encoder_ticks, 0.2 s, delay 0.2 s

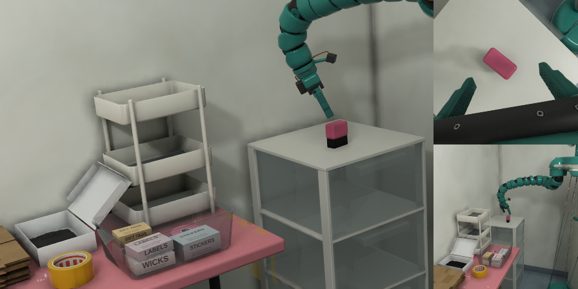R joints 98 35 -37 -6 0 -30 -39, 411 -639 222, -39 -9 -91, -20 98 -1, 100. Torso joints 800. Camera 213 1314 679, 26 -93 -26, -97 -24 -10
3159,2449,1632,1983,2046,1706,1602,100,800

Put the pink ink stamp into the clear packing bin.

3107,2436,1689,1985,2032,1691,1698,100,800
